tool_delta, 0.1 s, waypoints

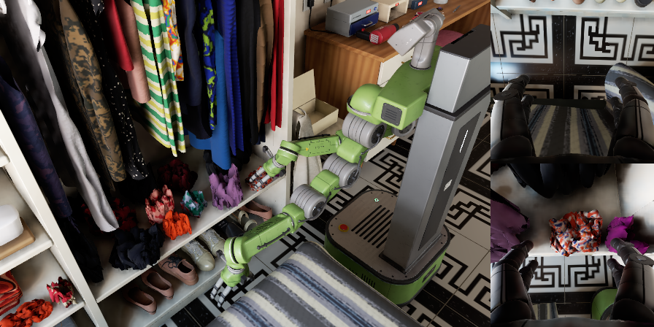R 33 1188 1342, -35 85 40, 75 0 66, 119, tips 18 -68 147, 18 67 147, -18 67 147, -18 -67 147. L -100 1247 831, -13 98 14, 75 0 67, 126, tips 18 74 147, 18 -74 147, -18 -74 147, -18 74 147. Camera 1262, -3 64 77, 100 5 0

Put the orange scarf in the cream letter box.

R525500552500498500499t500500500i500501501m500501501r500500500 L500500500r500500500
